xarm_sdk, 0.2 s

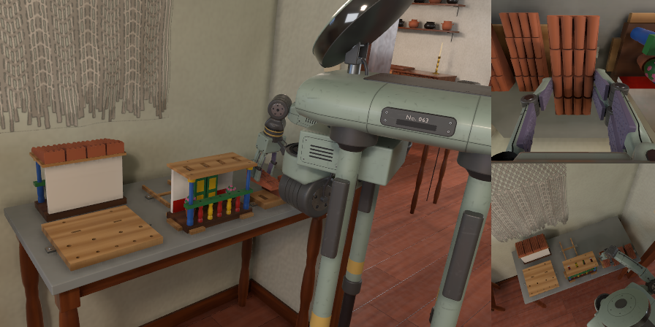R 495 -285 90, 19 -7 -98, 35 94 0, 55. Base. Camera -108 941 590, 45 -83 -33, -86 -50 7
arm.set_servo_cartesian([495.1, -284.6, 89.7, 180.0, 11.9, 159.7])
arm.set_gripper_position(392)
base.move(0.0, 0.0, 0.0)

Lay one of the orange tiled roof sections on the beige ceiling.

arm.set_servo_cartesian([499.6, -272.4, 144.7, 180.1, 11.8, 159.7])
arm.set_gripper_position(325)
